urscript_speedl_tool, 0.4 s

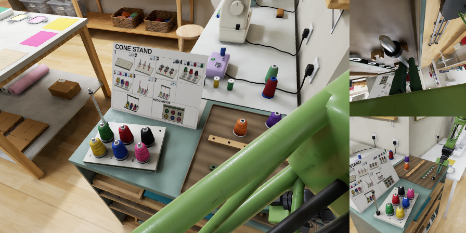R 182 658 234, -66 71 26, -37 0 -93, 9. Camera 683, -4 73 68, 100 6 0

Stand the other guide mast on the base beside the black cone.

speedl(in_tool([-0.111, -0.034, -0.065, 0.00, 0.29, 0.00]), a=5)
rq_move(255)
